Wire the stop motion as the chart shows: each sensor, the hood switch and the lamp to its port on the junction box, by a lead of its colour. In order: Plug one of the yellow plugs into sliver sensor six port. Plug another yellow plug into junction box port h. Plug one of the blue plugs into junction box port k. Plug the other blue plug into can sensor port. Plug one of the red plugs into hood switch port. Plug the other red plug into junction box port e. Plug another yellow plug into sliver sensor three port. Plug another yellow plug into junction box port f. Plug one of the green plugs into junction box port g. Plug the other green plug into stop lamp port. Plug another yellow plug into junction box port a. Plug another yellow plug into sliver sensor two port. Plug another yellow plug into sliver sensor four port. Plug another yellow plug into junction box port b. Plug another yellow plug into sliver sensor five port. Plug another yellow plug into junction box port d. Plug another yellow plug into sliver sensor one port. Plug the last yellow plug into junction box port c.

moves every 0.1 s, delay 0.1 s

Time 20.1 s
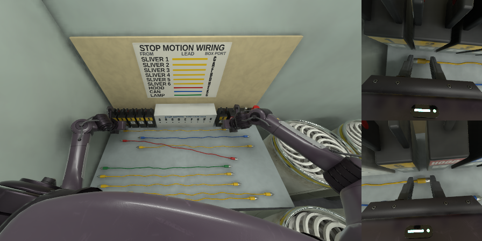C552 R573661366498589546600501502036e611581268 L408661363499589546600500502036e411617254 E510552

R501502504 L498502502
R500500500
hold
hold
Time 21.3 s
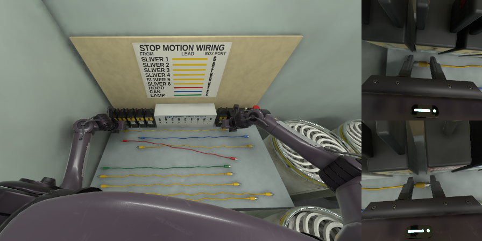C552 R574662368498588547600501502036e609582269 L407662364499589547600500502036e411616255 E510552

R501501499 L500500500
R501503500 L499502500
R500505500 L499505501501500500500
R500506500501500499500 L499506501
R500506499 L499506500
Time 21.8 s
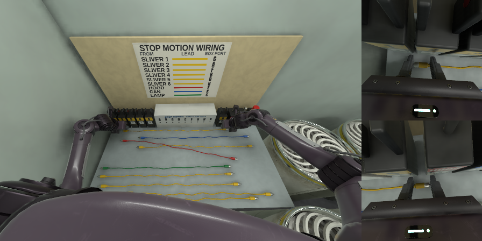C552 R574663368498588547600501502036e609583270 L407663365499588547600500502036e410616255 E510552

R500506499 L500506500
R501505500 L501505500
R500503499 L500503499
R500501499 L500501499
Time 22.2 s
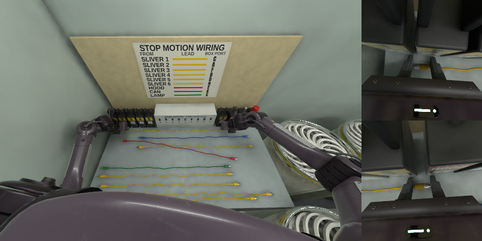C552 R574666368499588547600500502036e608584270 L407666366499588547600500502036e410616255 E510552

hold
R501500497 L501499497
R501500496 L501499495
R501500494 L501499493
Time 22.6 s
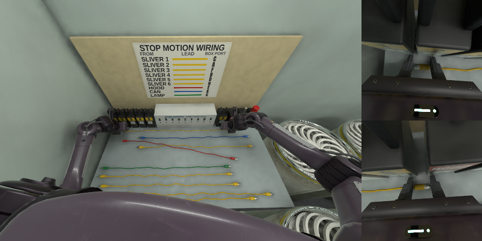C552 R574667368499588547600500502036e608584269 L407667365499588547600500502036e410616254 E510552

R501500492 L501499491
R501500492 L501499490
R501500492 L501499490
R500500492 L501500490
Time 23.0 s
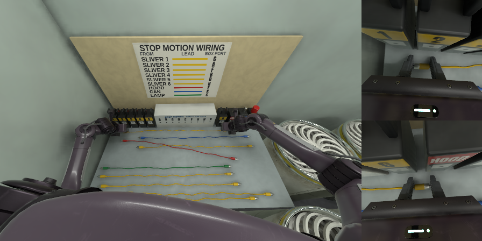C552 R574667366499588548600500502036e610584268 L407667362499588547600500502037e410616251 E510552

R500500492 L500500491
R501500493 L500500491
R501500493 L500500490
R501501494 L500500492
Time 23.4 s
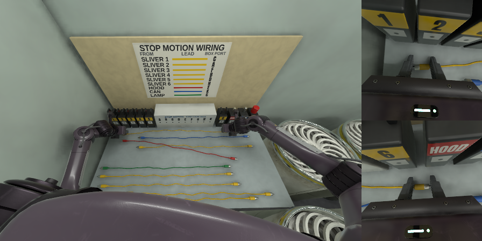C551 R574667363499588548600500502036e611584266 L407667359499588547600500502037e410616248 E510552

R500501495 L501500494
R500501496
hold
hold
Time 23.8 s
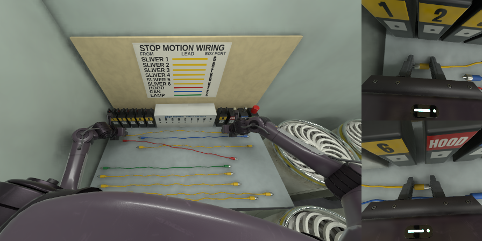C551 R574667362499588548600500502036e612584265 L407667357499588547600500502036e410616246 E510552

hold
hold
R500495498499500500500 L500495500
R501490499498501500500 L500490500499500501500
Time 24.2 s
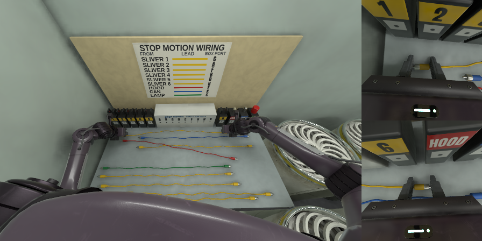C551 R574667362499588548600500502036e612584265 L407667356499588547600500502037e410616246 E510552

R501488500498504500500e497494508 L501488500498496500500
R500489499498508501486 L501489499498492499487
R500492498498512502500 L501493498498488499500
R500496495498514503500 L501495496498486499500
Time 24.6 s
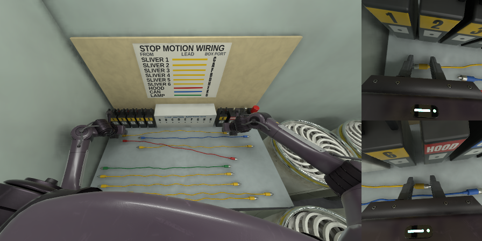C551 R574663361501589545600501498036e611582267 L407664357497589545600500506036e412617248 E510552

R500498494498515502500 L502496496499485498500
R500498494498515502500 L501497495499484499500
R499497494499515503500 L501498495498484499500
R500497495499516502500 L501498495498485498500
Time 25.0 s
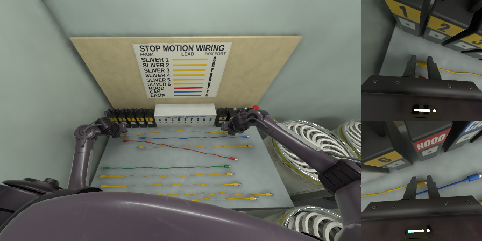C551 R574662360507591541597504476022e609584268 L407662355490590542596498528023e417620249 E510552

R500498494498516502500 L501497495499485499500
R499499494498515502500 L502498495499485499500
R500498494498515502500 L502498495498485499500
R499497495499515503500e492502508 L501497495498484499500
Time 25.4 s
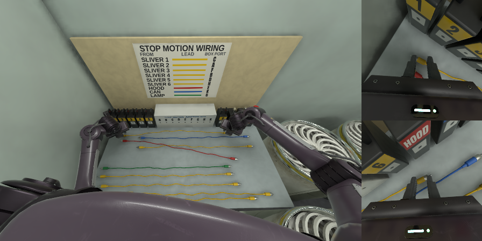C552 R574661357514592536587507451022e606587269 L408661353482592535585497552023e422621249 E510552

R499497495499515503500 L501497495499484498500
R499498495498515502500 L502497496499485498500
R498499497499516502500 L502498497499485499500
R498500499499515503500 L500500499499484499500
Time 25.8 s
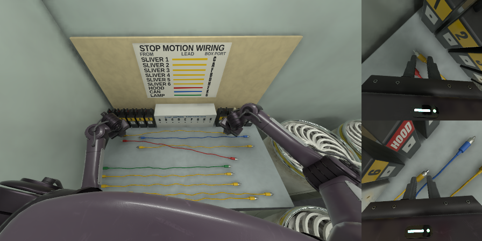C551 R573660355518594530572509432022e603588272 L409660352477593528570496571023e426622251 E510552

R499500499499515503500 L499501499499484498500
R499500500500515502500 L501501499499485498500
R499501500500515502500 L502500500500485498500
R500501500500516503500 L501500500500484498500
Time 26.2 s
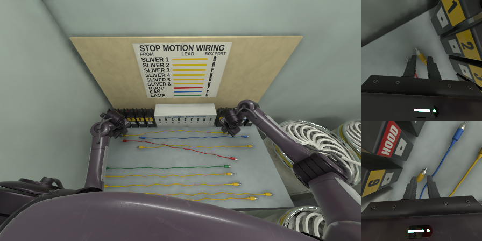C552 R573660356520595525554511416022e598590275 L409661352473594520551496586023e426622253 E510552

R500500501500516503500e485507506 L501501500500484498500
R499500501500515503500e478517502 L501500500500485498500
R498501500499515503500e473523499 L501501499499485498500
R499501499499515503500e471521499 L501501500499485498500
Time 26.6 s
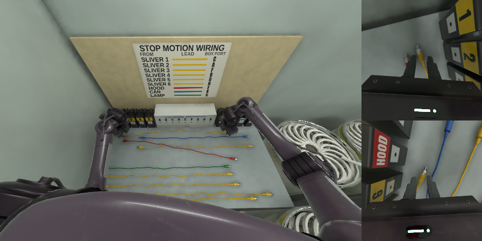C552 R572661356521596520534512407022e592594276 L409661352472595514531495595023e427622256 E510552

R499501500500515502500e473517499 L501500500500485498500
R499501499500515502500 L502500500500485498500
R499500499500512502500 L502500500500488498500
R500500499500508501500 L501499499500492499500
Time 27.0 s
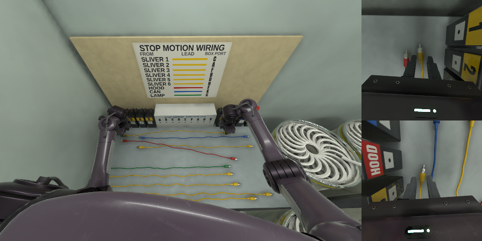C552 R572662357521597514511512401022e580602276 L410662352473596507508495600023e428622260 E510552

L501499499
L501499499500499500500
hold
hold
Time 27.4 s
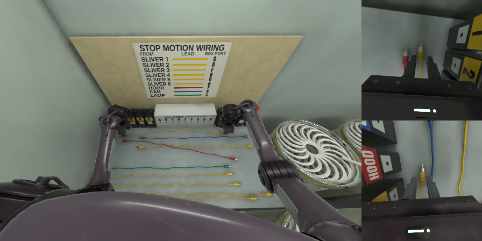C552 R572662357521597512501512401022e578603276 L410662352474596503497496600023e428622261 E510552

hold
hold
R500498498 L500499499
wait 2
R501499498
L500499499
hold
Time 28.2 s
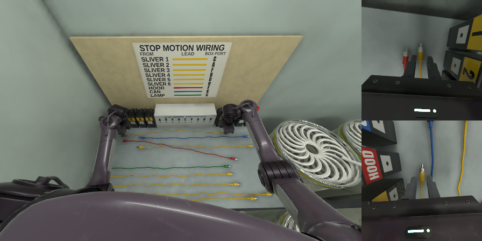C552 R572662357521597512501512401022e578603275 L410662352474596503497496600023e428622261 E510552

R500500498e498501499 L500500499
R501502498500501500500 L499502498
R501504498 L499504498500499500500
R502506499500501501500e502502497 L499506498
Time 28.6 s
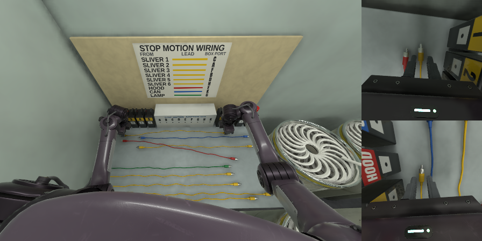C552 R572663357521597512500512401022e577604275 L409663352474596503497496600023e428622261 E510552

R503507499501501501500 L499507498500499500500
R502508499501501500500 L498508498
R502507499500501500500e501502498 L499506499500499500500
R501504499500501500500 L500505498
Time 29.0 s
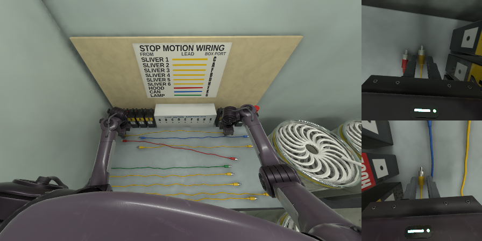C552 R573666357521597512499512401022e579605273 L409666352474596503496496600023e427622261 E510552

R499502499 L500503499
hold
hold
R501499498500500500478 L501498499501500500477
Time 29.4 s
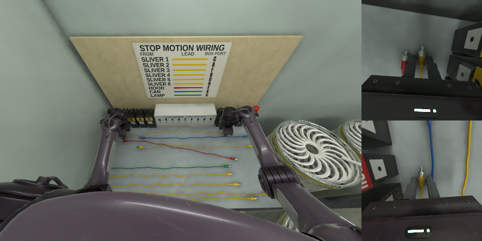C552 R573667357521597511498512401022e578606272 L408668352474596502495496600023e427621261 E510552

hold
hold
hold
hold
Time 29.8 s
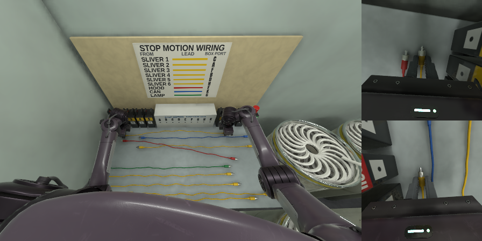C552 R573667357521597511498512401014e578606272 L409668352474596503495495600014e427621260 E510552

hold
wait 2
R500493498500498500500e494503499 L503492497500502500500
R499486497499495500500 L505484496499504500500
R498482495498491500500e484505500 L508477495499507500500
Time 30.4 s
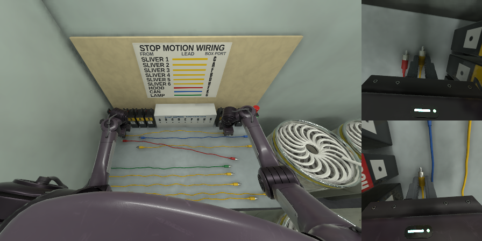C552 R573666357521597512499512401013e577607272 L409666352474596504496495600013e427622260 E510552

R498481494498489500500 L511473495499510500500
R498487495498487500500e488504498 L517478493499513500500e514502501
R499494497498486499500 L522485494499515500500
R499496497499486499500e499502497 L525489494499516501500
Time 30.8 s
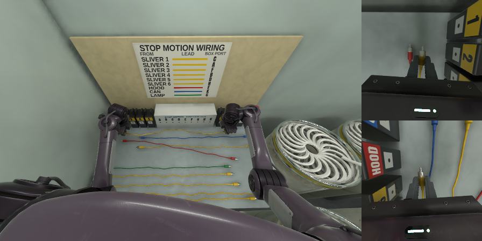C552 R572660355519597512516509402013e570610271 L414657350475597506511497599013e432623259 E510552

R498496498500485499500 L526490494499517501500
R498497497500485500500e499503497 L525490494499517500500
R499496497499485500500 L525489495499517500500
R498496497499486499500e498502497 L524489495499516500500
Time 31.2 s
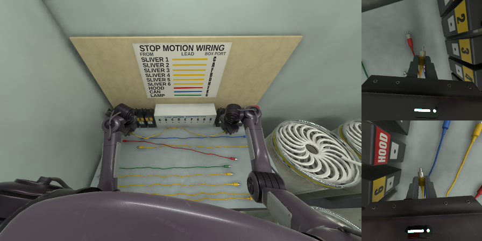C552 R571659355517597515535508407013e569611269 L424653348475596511533498594013e437624256 E510552

R498496498499486499500 L524489494499516500500
R498497497499485500500e498502496 L524489493500517500500
R498496498500485500500 L525489493500517500500
R497496497500485499500e497503498 L525489494499516500500
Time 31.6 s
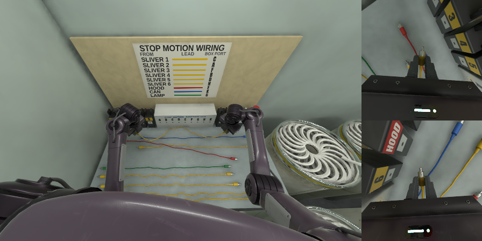C552 R570658354514598517558506419013e567613267 L436648346479596516559499581013e443625254 E510552

R498496497499486499500 L525490495499516500500
R498496498499486499500e496501499 L527493497499516500500
R498496499499485499500 L529495498500515500500
R497496498499485500500e496501499 L532498498500513500500e510499503
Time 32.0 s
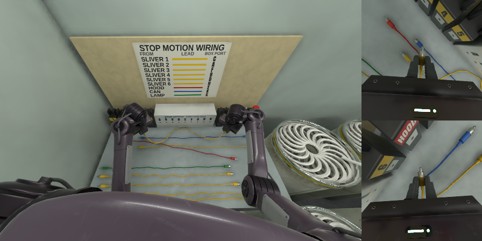C552 R569656354511598519573505431013e565614266 L446644344483597520575500566013e450625253 E510552

R498495497500485500500 L533501499500512500500
R498496497500486499500e494502499 L534502501500512500500
R498496497499486499500 L534503501500512500500
R498497499499485499500e497499501 L533503501500512499500
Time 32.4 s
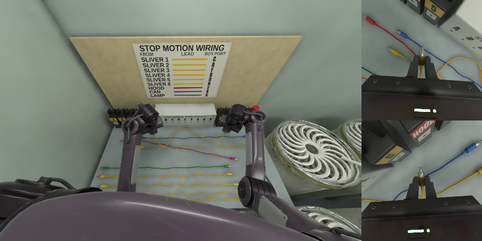C551 R568655354507598520587504450013e561615265 L460644344487597523587501549013e452625254 E510552

R497497502500485499500 L533502501500512499500
R498498503500486499500e504499502 L534503501500512499500
R498499503500485500500 L534504501500511500500
R497500503500485500500e503498503 L533504501500511500500
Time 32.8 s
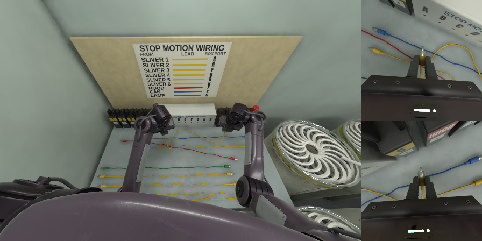C551 R567654354504598520596502474013e560615265 L477645345492597525596500530013e454624256 E510552

R497499504501486499500 L533502502500512499500
R498500505501487499500e506498504 L534502502500512499500
R499499507500489499500 L533502501500511500500
R498499510500493500500 L525501500500509500500
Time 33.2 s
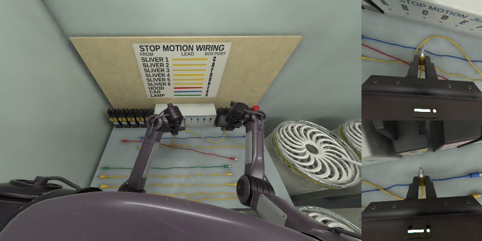C552 R566654357500598521600501495013e561614266 L492647346497597525599500512013e456623261 E510552

R499499511 L517500500500506499500
R500499506 L508500500500503499500
hold
L499499498
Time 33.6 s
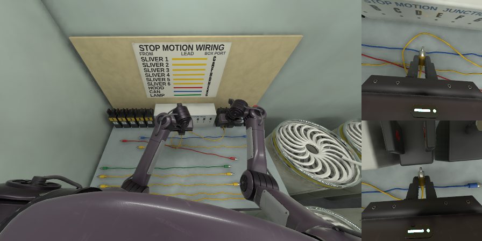C552 R566654361499598521600501502013e563612269 L500647346499597525600500502013e458622264 E510552

hold
hold
hold
R499499499 L499500500
R498499499
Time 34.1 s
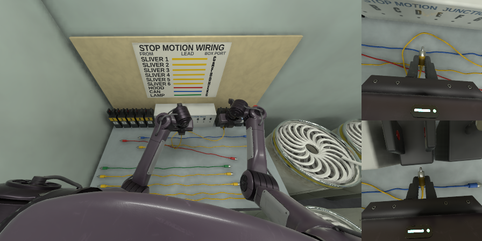C552 R566654361499598521600501502013e564612269 L501647346499597525600500502013e458622264 E510552

hold
hold
hold
R499498500
R499498501
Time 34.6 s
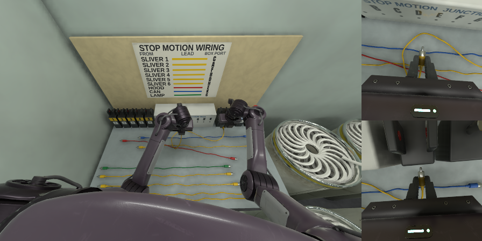C552 R566654361499598521600501502013e564612269 L500647347499597525600500502013e458622264 E510552

R499498501
R499498502500500499500
R499498502
R500498501
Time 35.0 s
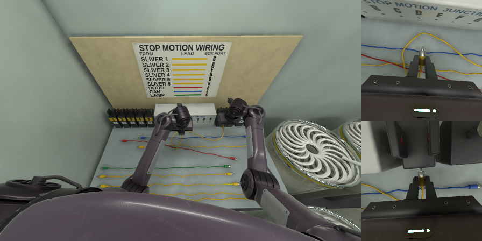C552 R565654362500598521600500502013e564611270 L500647347499597525600500502013e458622264 E510552

hold
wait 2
R499498499
R499498500
R499499501
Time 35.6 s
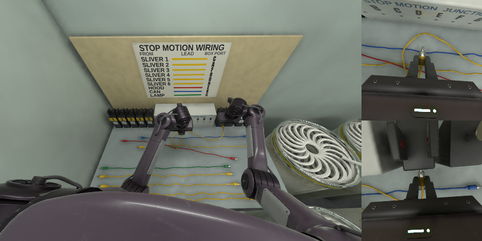C552 R566654363500598521600500502013e565611271 L500647347499597525600500502013e458622264 E510552

R500499501
R500498501
R500498502
R500499503500501500500 L499500499
